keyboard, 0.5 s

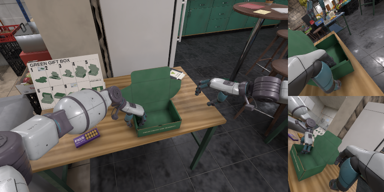R 301 530 553, -31 91 28, -67 -42 61, 56, tips 21 19 153, 30 96 155, 6 96 154. L -58 694 515, -5 100 -2, -95 -6 -31, 34, tips 21 -31 153, 30 -85 154, 5 -85 155. Base. Camera 1505, -1 68 73, 100 1 0

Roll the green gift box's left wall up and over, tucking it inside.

L> a1 r27 e1 l1 x1
